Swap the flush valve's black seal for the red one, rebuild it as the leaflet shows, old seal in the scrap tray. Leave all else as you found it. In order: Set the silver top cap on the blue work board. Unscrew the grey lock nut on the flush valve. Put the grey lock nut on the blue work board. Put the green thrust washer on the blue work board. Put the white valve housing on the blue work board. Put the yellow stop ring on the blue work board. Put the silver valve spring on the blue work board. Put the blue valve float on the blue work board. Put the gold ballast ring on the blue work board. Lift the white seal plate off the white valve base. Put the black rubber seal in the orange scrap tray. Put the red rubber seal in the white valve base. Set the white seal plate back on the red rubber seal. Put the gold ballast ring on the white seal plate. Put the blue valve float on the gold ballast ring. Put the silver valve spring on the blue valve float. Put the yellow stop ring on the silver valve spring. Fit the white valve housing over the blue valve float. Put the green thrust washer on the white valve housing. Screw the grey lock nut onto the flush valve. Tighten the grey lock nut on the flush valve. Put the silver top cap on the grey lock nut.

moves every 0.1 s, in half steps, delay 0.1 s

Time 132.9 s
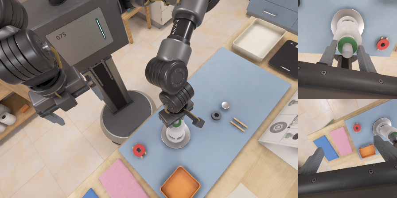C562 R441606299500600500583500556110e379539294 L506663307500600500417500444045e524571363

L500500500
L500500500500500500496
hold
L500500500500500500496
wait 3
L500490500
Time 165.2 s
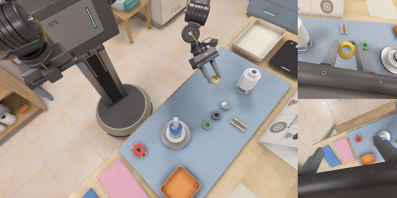C562 R428606318500600500583500556110e366539314 L555671355545554429415500447037e549609463

L554572551500496500500
L550576548500496500500
L538572538
L526566526
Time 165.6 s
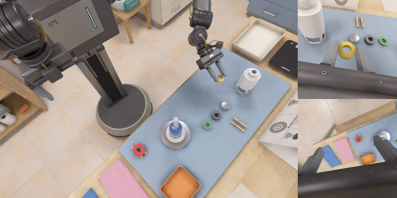C562 R428606318500600500583500556110e366539314 L565685365547555430417500444037e547616470

L512566512500498500500
L504566504
L500558500
L500544500
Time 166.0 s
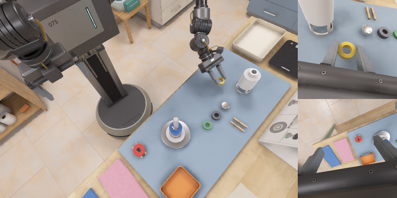C562 R428606318500600500583500556110e366539314 L568698367547555431417500443037e548622466

L500528502
L500518502
L500510500
L500510500
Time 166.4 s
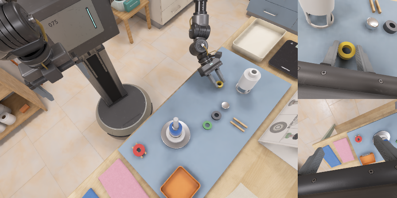C562 R428606318500600500583500556110e366539314 L568703368547555431418500443037e548624465

hold
hold
hold
L500500500500500500517
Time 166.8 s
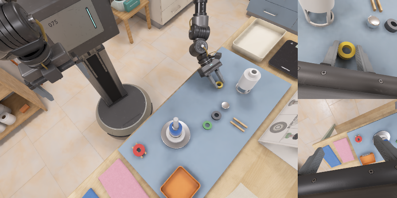C562 R428606318500600500583500556110e366539314 L568704367547555431418500443037e548624464

hold
hold
hold
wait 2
L496486504
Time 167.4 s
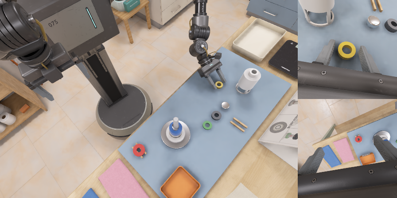C562 R428606318500600500583500556110e366539314 L568704367547555431418500443054e547624464

L494470508
L488452510
L480444508
L460444492500502500500
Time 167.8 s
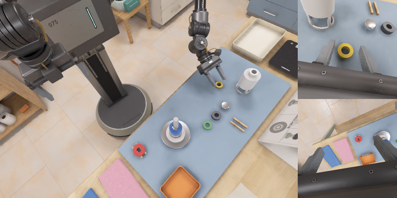C562 R428606318500600500583500556110e366539314 L566696369547554431418500443054e547621469

L442456471500506500503
L428468451500506500500
R500500498 L423476441500506500500
L417476435500506500495
